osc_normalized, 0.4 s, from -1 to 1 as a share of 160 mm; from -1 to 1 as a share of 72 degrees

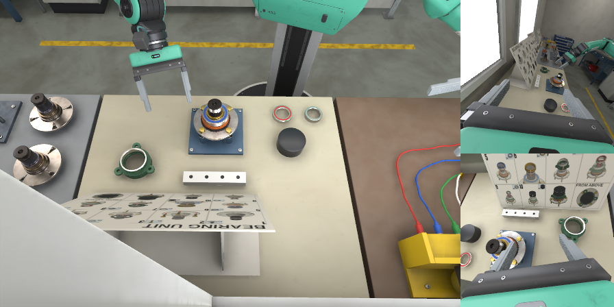R 534 -218 151, 52 38 -76, 57 -82 -2, 88. L 502 319 306, 40 -89 -24, -91 -41 3, 110. Camera 891 64 717, -43 -15 -89, -34 94 0

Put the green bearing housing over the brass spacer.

[0.436, -0.300, -0.162, -0.007, 0.009, -0.155, -0.60, 0.001, -0.001, 0.000, 0.000, 0.000, 0.000, -1.00]
